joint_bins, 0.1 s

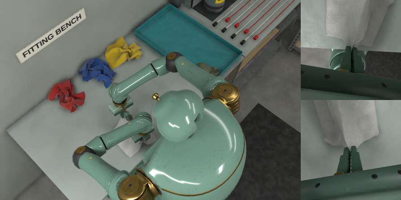R joints 79 15 -102 80 107 -85 -78, 469 -15 887, -8 1 -100, 16 99 0, 4. L joints 69 10 -102 110 88 -105 129, 315 11 885, 9 -1 -100, -16 -99 0, 3. Torso joints 395. Base. Camera -127 427 2330, 34 -36 -87, -73 -69 1

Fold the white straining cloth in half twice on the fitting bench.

128 128 128 129 128 128 130 12 128 128 128 129 128 128 128 13 128 128 128 128
